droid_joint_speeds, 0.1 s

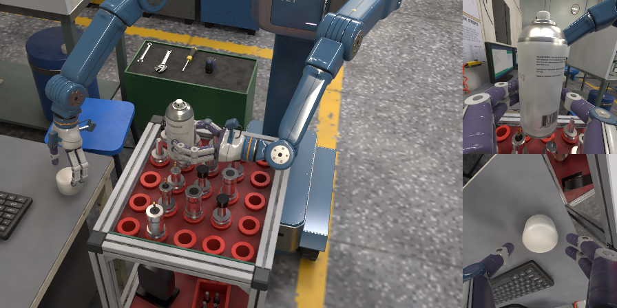R joints 104 29 47 -8 -42 -84, 670 -519 65, 20 -9 -98, 49 87 2, 82, tips 0 -50 145, 12 49 146, -12 49 147. L joints 98 -20 48 105 -77 -42, 641 -205 242, -1 -100 1, -100 1 0, 59, tips 0 38 145, 12 -38 146, -12 -37 146. Torso joints 680. Camera 1460 45 1038, -70 -11 -70, -21 97 6

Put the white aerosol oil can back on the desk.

[0.58, 0.08, 0.27, -0.37, -0.27, 0.18, 0.28, 0.000, -0.014, 0.000, 0.000, 0.013, 0.000, 0.000, 0.012, 0.000, -0.02, 0.00, -0.04, -0.01, 0.01, 0.02, 0.65, 0.000, 0.000, 0.000, 0.000, 0.000, 0.000, 0.000, 0.000, 0.000, 0.000]
